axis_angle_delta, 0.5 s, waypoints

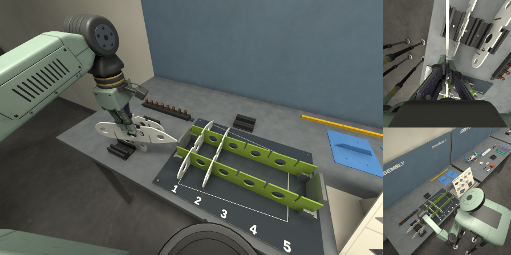R 504 295 147, 0 0 -100, 99 11 0, 4. Base. Head 15 43. Camera 236 22 457, 70 19 -69, 26 -97 0

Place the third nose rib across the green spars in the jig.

position: 2.0 -17.2 0.0; rotation: 0.00 0.00 1.00 34.5; gripper: 0.0
base: 0.0 0.0 0.0
